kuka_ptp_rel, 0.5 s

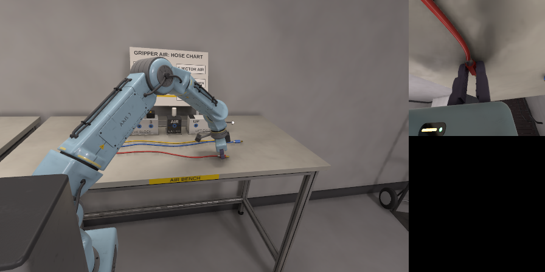R joints 40 50 -16 77 -13 52 38, 453 -513 15, -5 -25 -97, 98 -21 0, 14. Torso joints 472. Base. Camera -322 -207 472, 88 -25 -42, -23 -97 8

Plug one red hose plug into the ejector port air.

PTP_REL {A1 1.01, A2 -5.03, A3 4.68, A4 1.45, A5 -2.65, A6 0.73, A7 -12.26}
GRIP(0.0)
